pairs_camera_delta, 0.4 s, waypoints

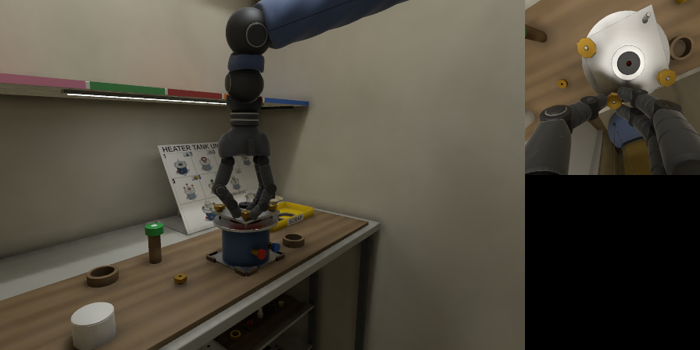R -38 73 677, -1 99 17, 94 -5 33, 13, tips 0 -19 176, 15 17 178, -15 17 178. Base. Camera 344, 1 -99 -17

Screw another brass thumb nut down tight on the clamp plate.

position x=+0 y=+0 z=+0 rotation rx=-0.4 ry=+42.1 rz=+7.3 grip=-13 thumb thumb_x=+0 thumb_y=+10 thumb_z=-4 index index_x=+0 index_y=-9 index_z=-3 middle middle_x=+0 middle_y=-8 middle_z=-3 | base forward=+0 left=+0 turn_left=+0.0
